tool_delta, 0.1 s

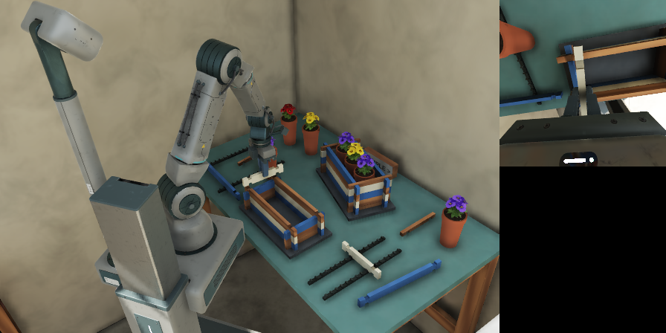R -36 972 1306, 0 100 -1, 47 -1 -88, 11. Base. Camera 1913, -5 59 81, 100 9 0

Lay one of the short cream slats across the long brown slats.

R503480515501500491495 B500500500
